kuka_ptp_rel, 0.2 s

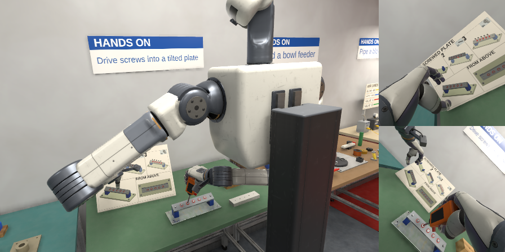R joints 2 7 -77 108 -59 -75 64, 332 109 198, 50 2 -86, 84 23 50, 35, tips 2 24 122, 22 70 125, 6 77 126, -13 66 122, -28 68 109. L joints 4 62 -31 97 -1 -18 65, 557 397 195, 42 -3 -91, -90 7 -43, 50, tips 15 -14 124, 23 -79 126, 6 -79 125, -10 -40 66, -21 -39 59. Torso joints 931. Base. Camera -455 463 701, 88 -40 -26, -43 -90 -5

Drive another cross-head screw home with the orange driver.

R: PTP_REL {A1 -0.16, A2 -0.07, A3 -0.49, A4 1.26, A5 -0.23, A6 -0.22, A7 -1.05}
R: GRIP(18.5)
R: SET_thumb({thumb_x 2.9, thumb_y 0.9, thumb_z -0.5})
R: SET_index({index_x 0.8, index_y 2.8, index_z 0.7})
R: SET_middle({middle_x 0.1, middle_y -1.8, middle_z -0.5})
R: SET_ring({ring_x -0.4, ring_y -4.9, ring_z -2.5})
L: PTP_REL {A1 -0.11, A2 0.00, A3 0.10, A4 0.13, A5 -0.09, A6 -0.08, A7 0.04}
L: GRIP(50.2)
